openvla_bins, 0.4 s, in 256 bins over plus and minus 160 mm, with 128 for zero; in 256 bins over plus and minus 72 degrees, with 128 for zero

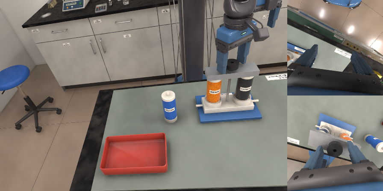R 265 -96 625, 17 73 66, -87 43 -24, 68. L 424 -254 768, 17 73 67, 96 -28 7, 94. Camera 594, -17 -73 -67

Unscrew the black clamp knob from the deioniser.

128 130 129 128 128 128 76 128 128 128 128 128 128 255
